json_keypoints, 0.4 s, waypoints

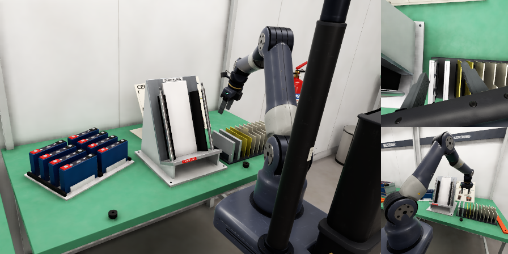R 596 -262 214, 30 4 -95, 30 -95 5, 57. Base. Camera -383 725 704, 71 -58 -40, -60 -80 8
{"arm": {"points": [560.2, -267.3, 328.6, 584.5, -225.5, 212.2, 607.8, -298.7, 216.2]}, "base": [0.0, 0.0, 0.000]}

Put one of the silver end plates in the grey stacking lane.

{"arm": {"points": [539.4, -237.9, 313.9, 546.2, -210.6, 194.1, 549.7, -264.7, 194.3]}, "base": [0.1, 0.0, -0.001]}
